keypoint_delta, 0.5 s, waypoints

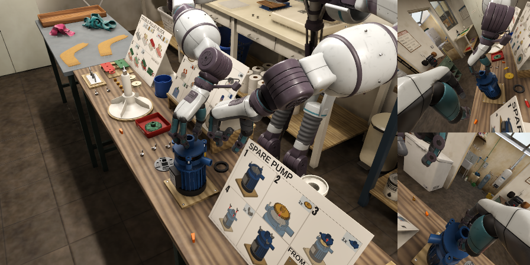R -45 655 861, -5 100 -4, -76 -7 -64, 23, tips 21 37 153, 34 80 155, 8 80 154. L 63 545 693, -8 100 4, 91 9 -41, 12, tips 21 -35 153, 23 -81 155, 8 -54 93. Base. Camera 879, -1 59 81, 100 2 0

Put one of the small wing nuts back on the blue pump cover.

R500508500489499490511501510t503527491i497482494m500487495 L500500500492499504509501496t501495499i501505499m500499500 B500500500
